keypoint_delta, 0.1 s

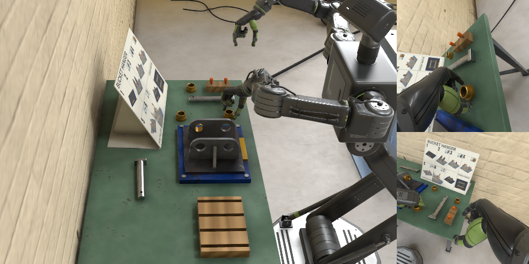R 223 1036 1941, 1 91 -42, -100 0 -3, 36, tips 15 11 125, 15 82 125, 7 44 74, -10 40 66, -21 39 60. L 162 1195 1677, -28 94 -17, 53 0 -84, 32, tips 15 -15 124, 15 -79 126, 7 -44 74, -10 -40 66, -21 -39 60. Base. Camera 2072, 2 61 79, 100 -3 0

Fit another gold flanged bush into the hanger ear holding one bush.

R500500500504500500495500500t500500500i500500500m500500500r500501499l500500500 L500500500496500506504500494t500495500i500505500m500500500r500500500l500500500 B500500500
